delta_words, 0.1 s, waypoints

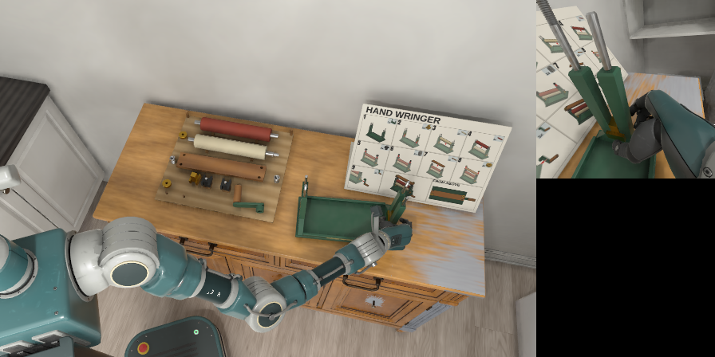R 353 1181 505, 8 70 71, 99 0 -11, 24, tips 15 20 124, 15 74 126, 6 44 71, -10 41 62, -22 40 56. Base. Camera 1256, -2 88 48, 100 2 0

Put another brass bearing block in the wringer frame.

R right 0 tipaway 1 close 1t500500500i500499500m500499503r500500503l501499502 B500500500
